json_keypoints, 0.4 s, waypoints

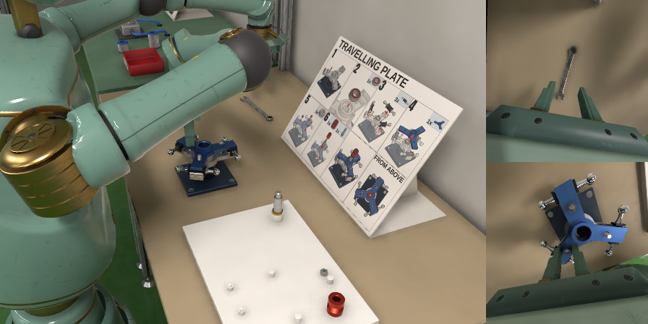R 367 108 83, 1 1 -100, -25 -97 -1, 21. L 646 329 94, 0 -1 -100, -99 -13 0, 44. Base. Camera 107 -796 640, 33 76 -56, 92 -40 0
{"right": {"points": [366.3, 106.8, 202.6, 372.1, 128.0, 82.8, 361.9, 87.9, 82.4]}, "left": {"points": [646.6, 329.8, 213.9, 614.5, 324.9, 94.1, 678.0, 333.2, 93.8]}, "base": [0.0, 0.0, 0.000]}

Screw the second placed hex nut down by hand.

{"right": {"points": [366.6, 106.8, 202.6, 361.9, 128.3, 82.8, 372.3, 88.3, 82.4]}, "left": {"points": [645.9, 328.7, 213.5, 613.8, 324.8, 93.6, 677.3, 332.8, 93.4]}, "base": [0.0, -0.1, 0.000]}
